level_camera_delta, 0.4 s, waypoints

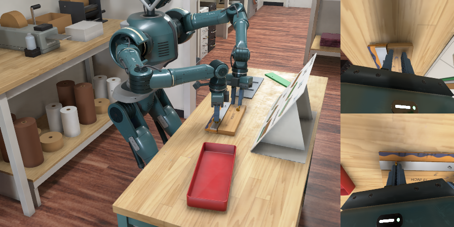R 169 713 1329, 0 100 0, 11 0 99, 2. L 274 721 1484, -8 98 -20, 81 -5 -58, 22. Base. Camera 760, -1 46 89, 100 3 0

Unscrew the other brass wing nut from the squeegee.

R501501500500500500540 L500505501500500500501 B500500500
